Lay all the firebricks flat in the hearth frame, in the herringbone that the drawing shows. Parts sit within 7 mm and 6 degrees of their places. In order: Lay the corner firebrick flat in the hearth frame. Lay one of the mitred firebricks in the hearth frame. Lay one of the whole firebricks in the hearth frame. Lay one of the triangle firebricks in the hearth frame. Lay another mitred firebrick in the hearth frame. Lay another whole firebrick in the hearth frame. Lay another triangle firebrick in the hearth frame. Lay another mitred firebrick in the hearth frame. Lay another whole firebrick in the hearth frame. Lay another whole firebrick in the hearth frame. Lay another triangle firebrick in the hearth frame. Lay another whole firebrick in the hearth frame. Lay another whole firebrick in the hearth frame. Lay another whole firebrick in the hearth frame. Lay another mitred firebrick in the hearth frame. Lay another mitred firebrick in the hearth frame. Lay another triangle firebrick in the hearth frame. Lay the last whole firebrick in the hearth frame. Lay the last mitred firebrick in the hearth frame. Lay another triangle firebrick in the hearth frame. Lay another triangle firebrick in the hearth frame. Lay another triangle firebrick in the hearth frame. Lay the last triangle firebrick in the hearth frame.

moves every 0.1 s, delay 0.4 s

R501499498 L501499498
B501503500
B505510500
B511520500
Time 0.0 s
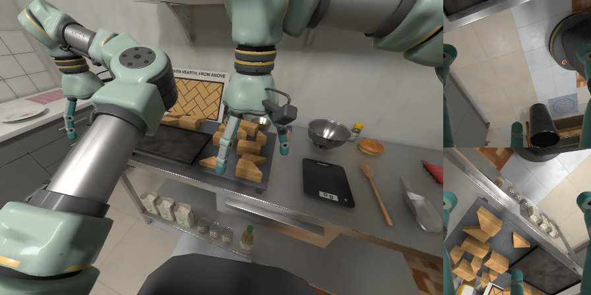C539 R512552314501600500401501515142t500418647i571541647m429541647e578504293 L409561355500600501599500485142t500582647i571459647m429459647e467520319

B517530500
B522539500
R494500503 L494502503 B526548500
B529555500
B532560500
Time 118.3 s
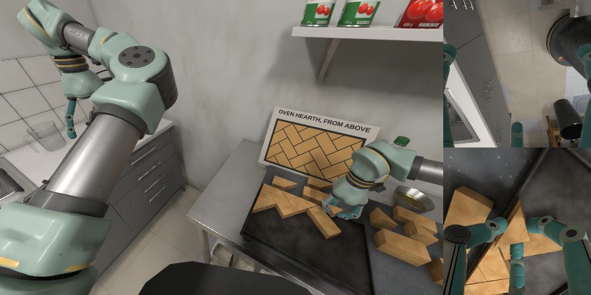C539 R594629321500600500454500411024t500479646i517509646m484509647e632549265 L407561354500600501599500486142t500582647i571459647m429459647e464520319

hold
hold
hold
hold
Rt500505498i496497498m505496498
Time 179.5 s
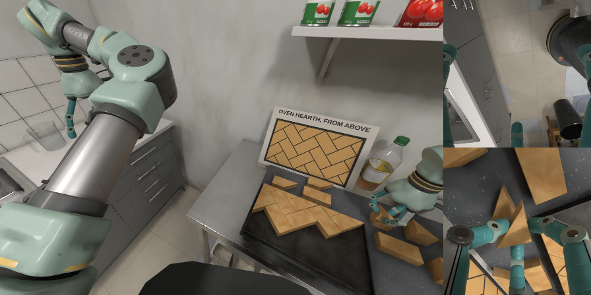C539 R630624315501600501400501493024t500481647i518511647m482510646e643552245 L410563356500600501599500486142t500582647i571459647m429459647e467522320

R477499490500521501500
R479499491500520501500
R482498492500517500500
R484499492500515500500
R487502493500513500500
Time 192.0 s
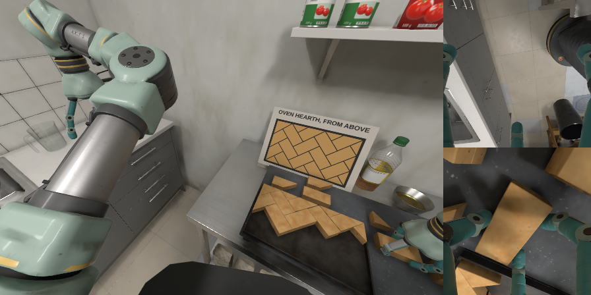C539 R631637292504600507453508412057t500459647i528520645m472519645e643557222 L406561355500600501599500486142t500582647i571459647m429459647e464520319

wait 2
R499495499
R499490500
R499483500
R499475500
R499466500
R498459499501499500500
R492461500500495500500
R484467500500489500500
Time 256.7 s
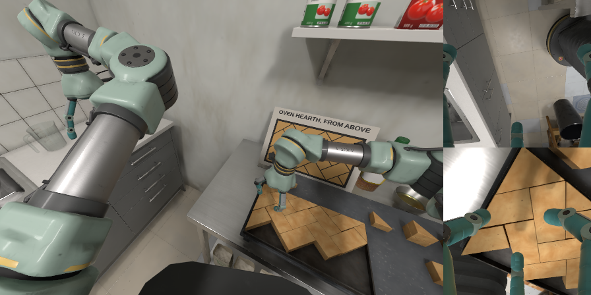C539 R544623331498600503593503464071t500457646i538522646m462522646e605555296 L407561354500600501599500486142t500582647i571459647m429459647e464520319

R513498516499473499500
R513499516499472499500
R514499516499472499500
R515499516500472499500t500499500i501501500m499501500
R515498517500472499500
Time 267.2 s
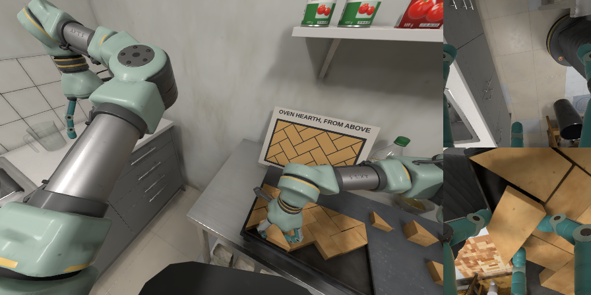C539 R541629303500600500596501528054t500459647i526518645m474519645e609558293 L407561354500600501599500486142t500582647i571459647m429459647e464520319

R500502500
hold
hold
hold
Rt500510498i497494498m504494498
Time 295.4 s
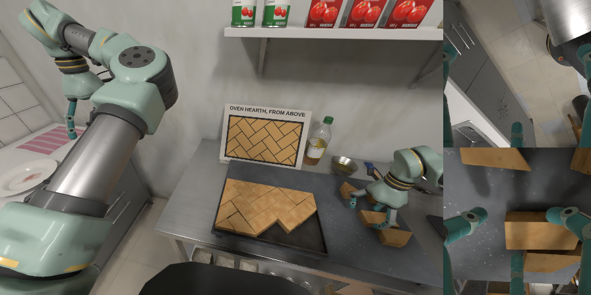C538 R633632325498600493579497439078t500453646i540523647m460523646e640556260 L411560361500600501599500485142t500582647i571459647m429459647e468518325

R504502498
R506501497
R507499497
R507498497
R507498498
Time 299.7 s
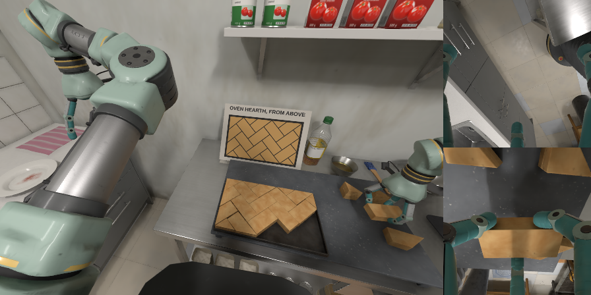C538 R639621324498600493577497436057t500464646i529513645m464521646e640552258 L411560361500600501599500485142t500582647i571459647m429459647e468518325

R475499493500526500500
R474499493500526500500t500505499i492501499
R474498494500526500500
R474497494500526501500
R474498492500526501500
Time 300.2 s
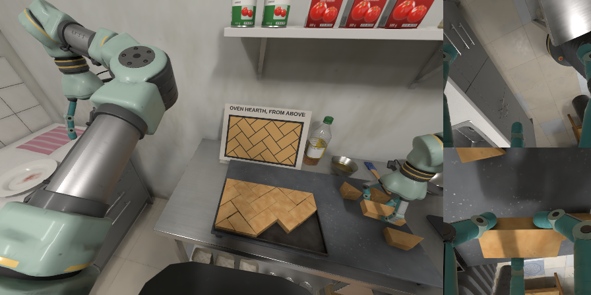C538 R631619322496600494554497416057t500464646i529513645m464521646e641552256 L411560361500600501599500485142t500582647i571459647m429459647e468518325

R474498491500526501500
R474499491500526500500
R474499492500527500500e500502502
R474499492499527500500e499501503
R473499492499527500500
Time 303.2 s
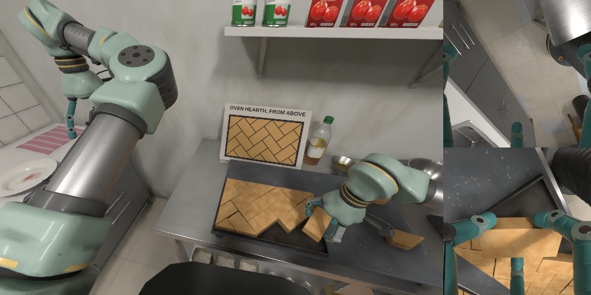C538 R579620311496600506402497480057t500464646i529513645m464521647e638563264 L411559361500600501599500485142t500582647i571459647m429459647e469518325

R495512496
R498510498
R499507499
hold
hold
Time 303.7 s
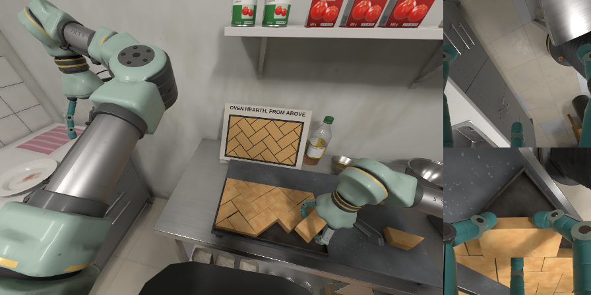C538 R575623310497600506400497496057t500464646i528513645m464521647e636566267 L411559361500600501599500485142t500582647i571459647m429459647e469518325

hold
hold
R499498499501501500500
R498500498501502500500i492502498m513491497e499498501
R497502497501503500500
R497503497
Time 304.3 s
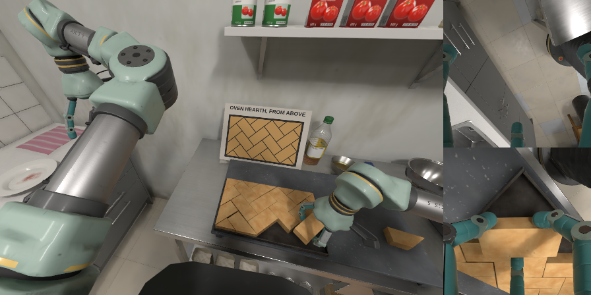C538 R575626310497600506400497496057t500464646i528513645m464521647e636567267 L411559361500600501599500485142t500582647i571459647m429459647e468518325

R497504497i494500498m514492496
R498504499
R498504500
R497503501
R497503501
R497503500
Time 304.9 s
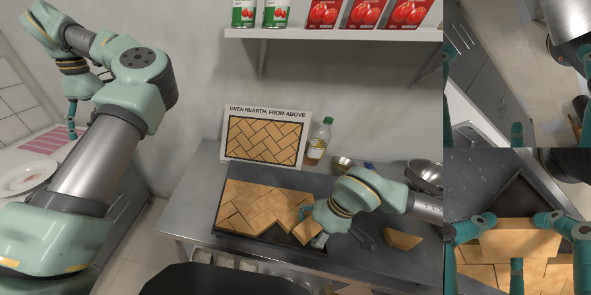C538 R574628310497600507400497499057t500464646i528513645m463521647e636568267 L411560361500600501599500485142t500582647i571459647m429459647e469519325

R498502500
R498501499
hold
hold
hold
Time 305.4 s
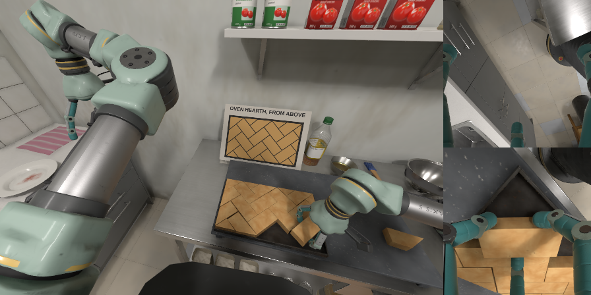C538 R574630310497600507400497499057t500464646i529513645m464521646e635570267 L411560361500600501599500485142t500582647i571459647m429459647e469519325

R500498499m512492497
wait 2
R500499499t500504499i495501499m509493498
Rt500501500i498500500m503498500
Rt500499500i501500500m499500500
Rt500498500i502501500m498501500
Rt500497500i503502500m497501500
Rt500495500i505504500m496502500
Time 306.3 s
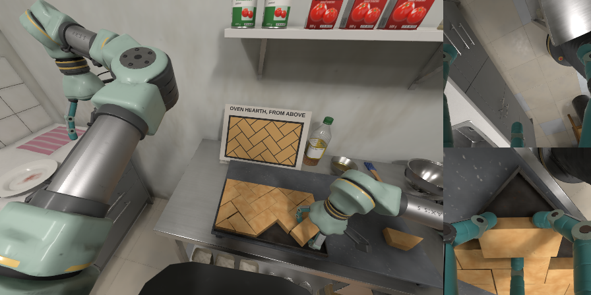C538 R574631310497600507400497499057t500464646i529513645m464521646e635570267 L411560361500600501599500485142t500582647i571459647m429459647e469518325

Rt500493500i509507501m495503500
Rt500494500i507508501m495503500
Ri505506501m498501500
Rt500498501m502499500
Ri501502501m503498500
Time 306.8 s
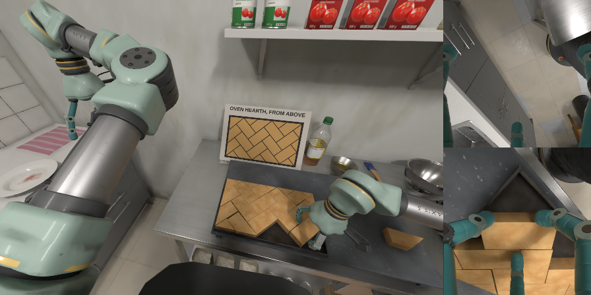C538 R574631310497600507400497499066t500460646i533515645m460523647e635570267 L411560361500600501599500485142t500582647i571459647m429459647e469519325

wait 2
R499496499
R499493499
R499487499
R499482499
R499480499
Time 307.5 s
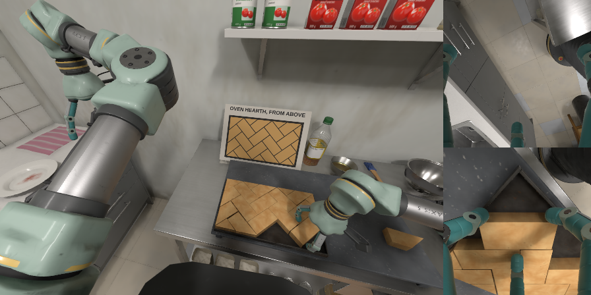C538 R574631310497600507400497499076t500454647i540523647m460523647e635570267 L411560361500600501599500485142t500582647i571459647m429459647e469519325

R499482499
R499486499
R499490499
hold
R500496499
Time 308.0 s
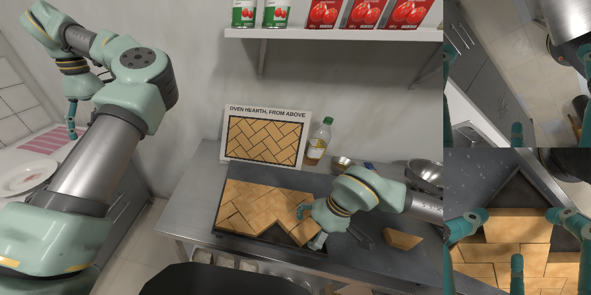C538 R574626310497600507400497499076t500454647i540523647m460523647e635568268 L411560361500600501599500485142t500582647i571459647m429459647e469519325

hold
hold
hold
hold
R500495499
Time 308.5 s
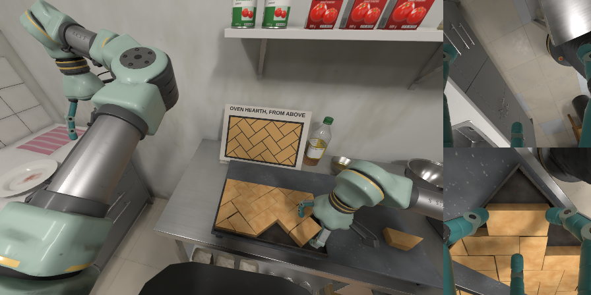C538 R574624310497600507400497499076t500454647i540523647m460523647e635566268 L411560361500600501599500485142t500582647i571459647m429459647e469519325

R502493498500498500500
R506492498500495500500
R510494498500491500500
R516496499501486499500
R520498499501482499500
R524498500501479499500
R527497499500477498500
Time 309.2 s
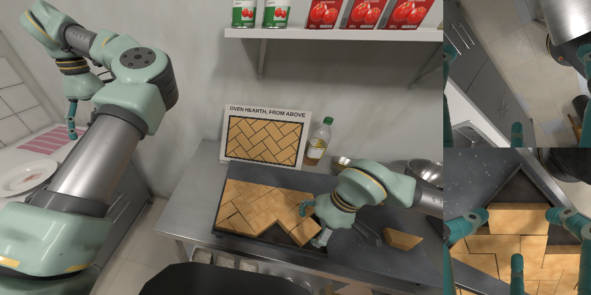C538 R575622310497600507400497496076t500454647i540523647m460523647e636565267 L411560361500600501599500485142t500582647i571459647m429459647e469519325

R528497499500475498500
R529498499500474498500
R529499498500474498500
R529499498500474498500
R529498497500474498500
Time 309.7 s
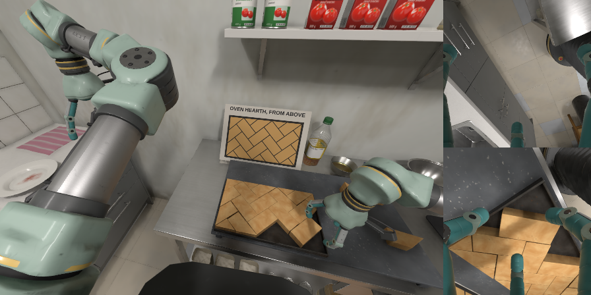C538 R582621310496600507403498476076t500454647i540523647m460523647e639563261 L411560361500600501599500485142t500582647i571459647m429459647e469518325

R530498497500474498500
R530498498500474498500
R530498499500474498500
R529498499500474498500
R529498499500474498500
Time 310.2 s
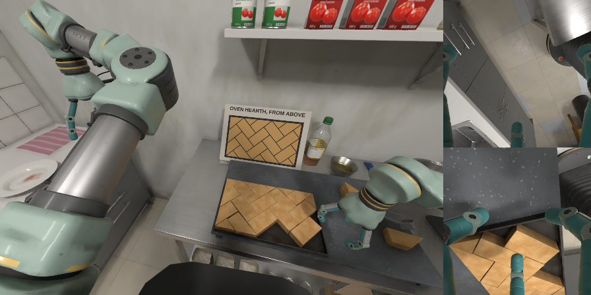C538 R593621310497600505416500445076t500454647i540523647m460523647e642560253 L411560361500600501599500485142t500582647i571459647m429459647e469519325

R529499498500474498500
R529499498500474498500t500499500i501500500
R529499498500474498500
R529498498500474499500
R529498497500474499500
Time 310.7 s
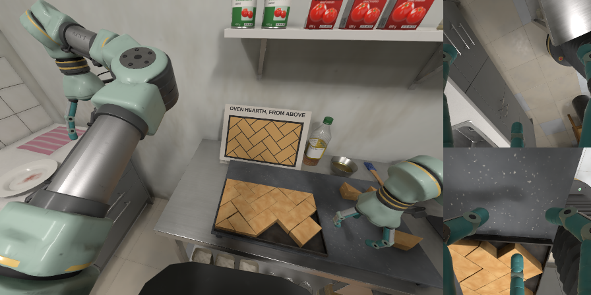C537 R605621309497600504442502419076t500454647i540523647m460523647e644557246 L411560361500600501599500485142t500582647i571459647m429459647e469519325

R529498498500474499500
R529498498500474498500
R529498498499474498500
R529499498499474498500
R529500498499474499500
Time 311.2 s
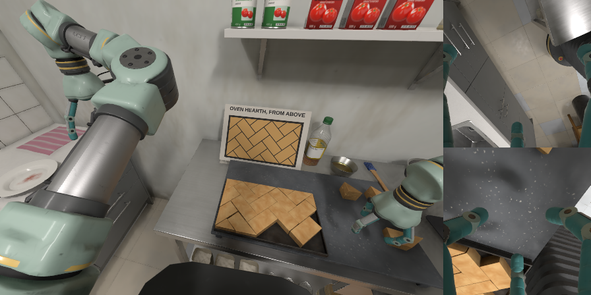C537 R615621308497600503468502405077t500454647i540523647m460523647e645556242 L411560361500600501599500485142t500582647i571459647m429459647e469519325

R529500498499474499500
R530500499500474499500
R530500499500474499500
R530500499500474499500
R528500499500475499500
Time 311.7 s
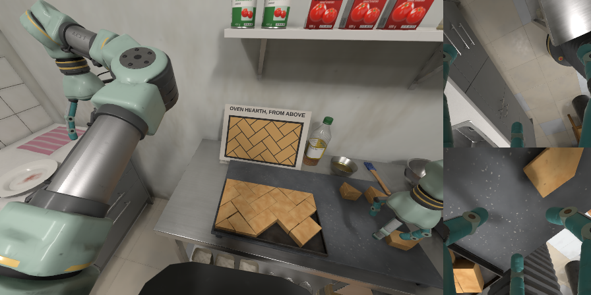C537 R626621307498600501501501400077t500454647i540523647m460523647e645555239 L411560361500600501599500485142t500582647i571459647m429459647e468519325

R526500499500477500500
R524500499500479500500
R522499499500481500500
R519499498500483499500
R516501498500485499500
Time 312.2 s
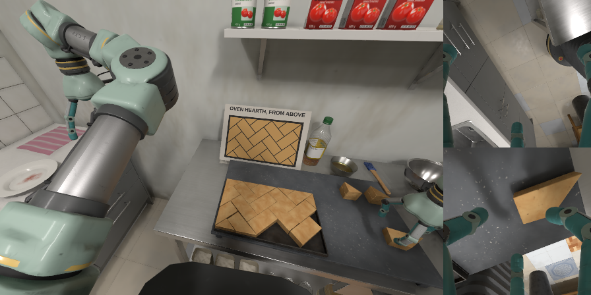C537 R639622307499600500537501407077t500454647i540523647m460523647e646555237 L411560361500600501599500485142t500582647i571459647m429459647e468519325

R512507498500489499500
R507514498500492500500
R503518499
R500517499
R499512500
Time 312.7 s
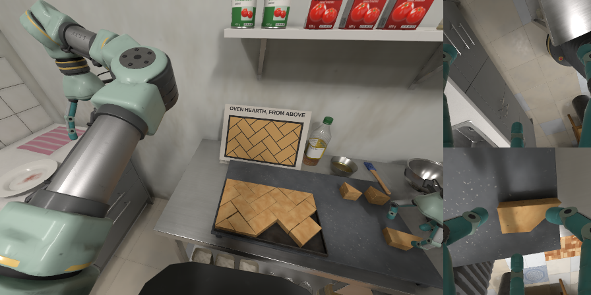C537 R647623307499600500558501418077t500454647i540523647m460523647e646555237 L411560361500600501599500485142t500582647i571459647m429459647e468519325

R498508499
hold
hold
R499499499
hold
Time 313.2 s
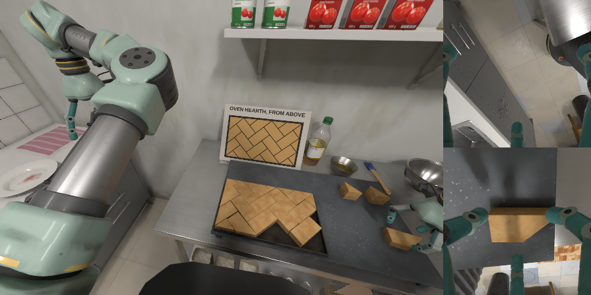C537 R649629307498600500562501421077t500454647i540523647m460523647e645556238 L411560361500600501599500485142t500582647i571459647m429459647e468519325

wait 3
R499500499
R499502498501500499500
R499504498
R499504498
R499505499
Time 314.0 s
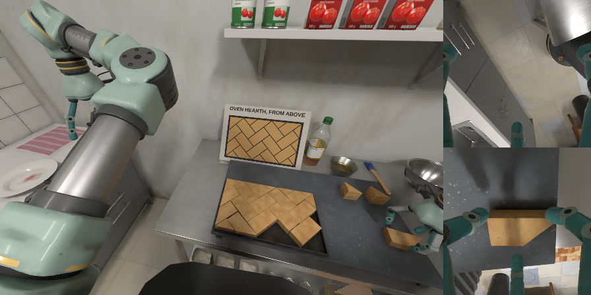C537 R649630307498600500562501421077t500454647i540523647m460523647e645557238 L411560361500600501599500485142t500582647i571459647m429459647e468519325

R499505499
R499505500
R498505500
R498505500
R498505499
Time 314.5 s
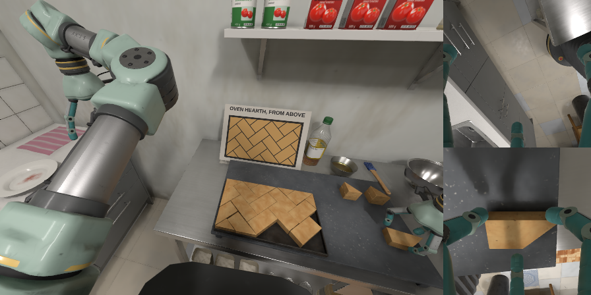C537 R649632306499600500562501421077t500454647i540523647m460523647e645557238 L411560361500600501599500485142t500582647i571459647m429459647e468519325

hold
hold
hold
hold
Rt500504500i496498500m504498500
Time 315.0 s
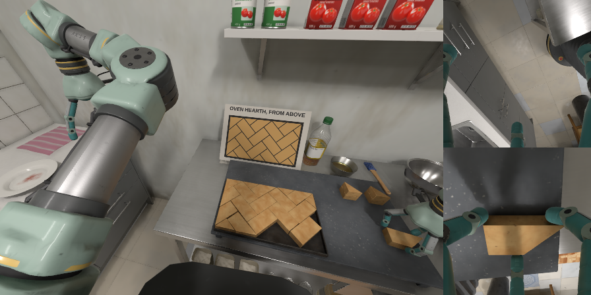C537 R649635307499600500562501421077t500454647i540523647m460523647e645558238 L411560361500600501599500485142t500582647i571459647m429459647e468519325

Rt500512500i489494500m510494500
Rt500512500m510494500
Rt500501499i499500499m501499499
Rt500501498i497500498m506496498
Rt500505498i492497497m511493497
Rt500508498i489496497m514492496
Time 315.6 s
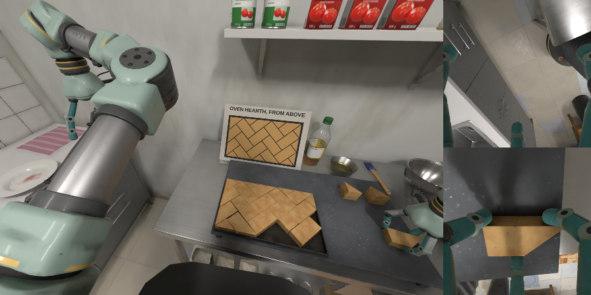C537 R649635307499600500562501421065t500460647i535520647m464521647e645558238 L411560361500600501599500485142t500582647i571459647m429459647e468519325

Rm513492497
Rt500510498i489497498m516491496
hold
Ri489499498m515491496
Rt500507499
Ri489500498
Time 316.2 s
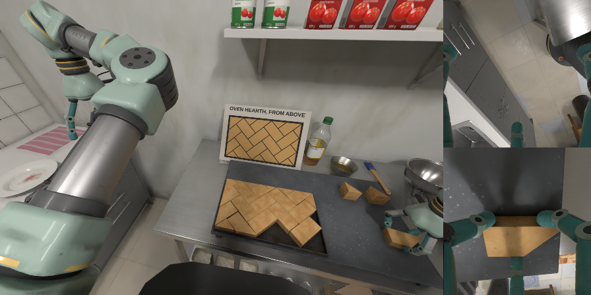C537 R649635307499600500562501421060t500463646i532516645m464520646e645558238 L411560361500600501599500485142t500582647i571459647m429459647e468519325

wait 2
R499495499i489501498m515490496
R499491500
R499483499
R498475499t500507498i491495497m516491496
R497466498
R493461498500501500500
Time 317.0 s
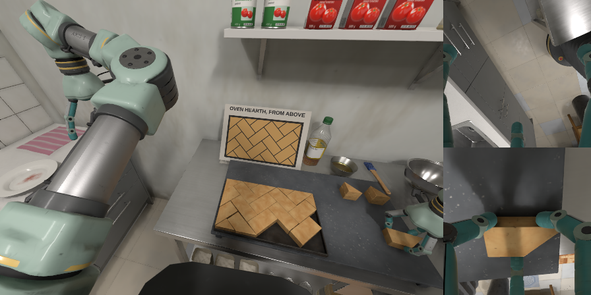C537 R649634307499600500562501421058t500465646i530517646m463521646e645558238 L411560361500600501599500485142t500582647i571459647m429459647e468519325

R479465499500504500500i491499498
R462473499500507500500e500492504 Le499501500
R446483500499510500500i491501498
R436491501499512500500
R432495501499513500500
